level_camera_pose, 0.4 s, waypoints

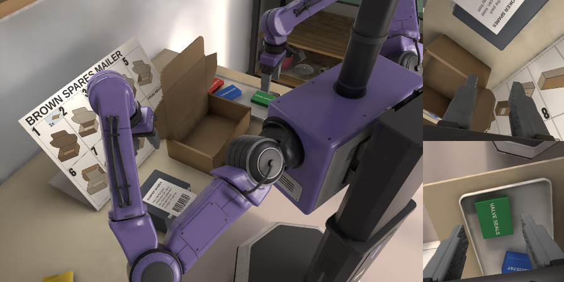R 178 702 916, 0 100 0, -50 0 -86, 66. L -169 601 558, 13 95 29, -99 12 4, 40. Base. Camera 794, -2 73 68, 100 2 0
R545675479500600500450500414066 L458650390513595529401512504040 B500500500

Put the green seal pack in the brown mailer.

R542692481 L458650389
